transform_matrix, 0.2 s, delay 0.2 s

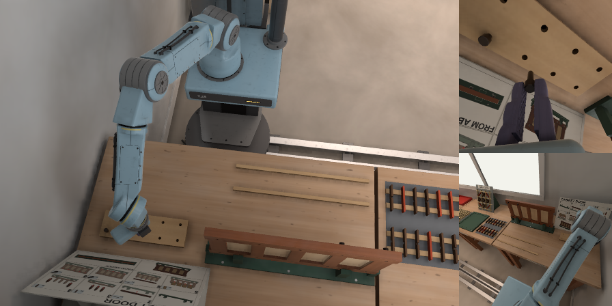R 683 -140 86, 3 0 -100, -72 69 -2, 11. Base. Camera 940 180 1287, -40 -8 -91, -14 99 -2
matrix: -0.689 -0.724 0.035 0.683 -0.725 0.689 0.001 -0.140 -0.025 -0.024 -0.999 0.086; gripper: 0.011
base: 0.000 0.000 0.000

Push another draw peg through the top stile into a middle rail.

matrix: -0.567 -0.781 0.262 0.651 -0.805 0.593 0.027 -0.074 -0.176 -0.196 -0.965 0.110; gripper: 0.000
